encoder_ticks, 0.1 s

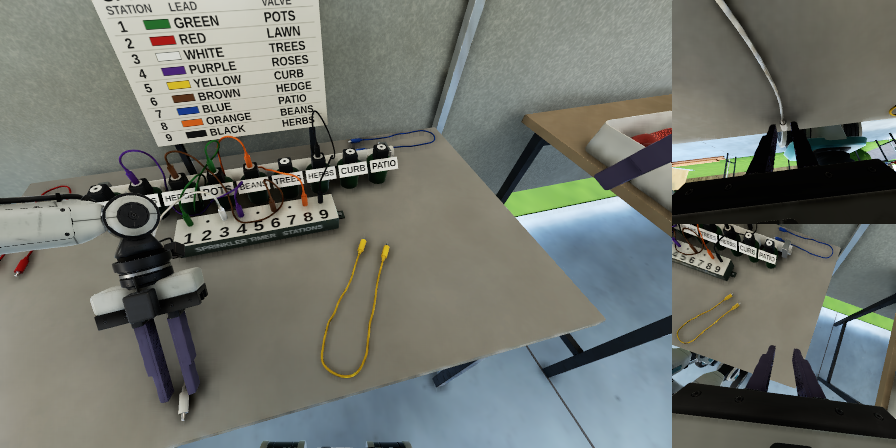R joints 115 81 -87 112 102 -94 8, 426 -367 268, 31 15 -94, 43 -90 0, 32. L joints 87 59 -114 110 121 -85 60, 225 235 27, -68 -20 -70, 29 -96 0, 26. Torso joints 331. Base. Head 0 50. Camera 147 0 495, 64 0 -76, 0 -100 0
3362,2971,1054,3326,3210,979,2143,32,3040,2714,746,3301,3424,1079,2728,26,331,0,0,2048,2050,2615

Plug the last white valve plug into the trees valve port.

3361,2971,1054,3326,3210,979,2142,32,3024,2718,741,3315,3410,1100,2732,26,331,0,0,2048,2051,2614
